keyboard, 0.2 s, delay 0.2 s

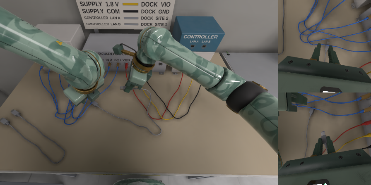R -43 384 310, -40 91 2, 8 1 100, 15. L -195 392 268, -33 91 24, 61 1 79, 25. Base. Head 0 54. Camera 470, 0 80 59, 100 0 0

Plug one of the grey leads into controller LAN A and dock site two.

R> d2 w2 x14 L> d4 f8 w1
